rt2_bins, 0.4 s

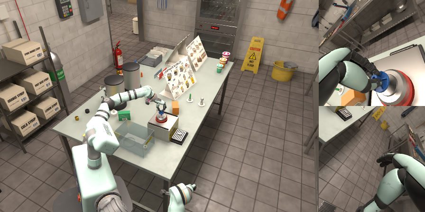R 383 -311 324, -1 0 -100, 87 50 -1, 81, tips 13 -25 95, 18 104 95, 3 105 97. L 616 438 222, 4 -5 -100, -93 37 -5, 7, tips 13 -29 104, 18 -47 106, 3 -50 105. Base. Camera 30 -777 1314, 33 72 -61, 91 -42 0

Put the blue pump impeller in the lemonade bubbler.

0 128 128 128 128 128 128 0 128 128 128 128 128 128 128 128 128 129 127 121 129 130 128 255 128 128 128 128 128 128 128 128 128 128 128 128
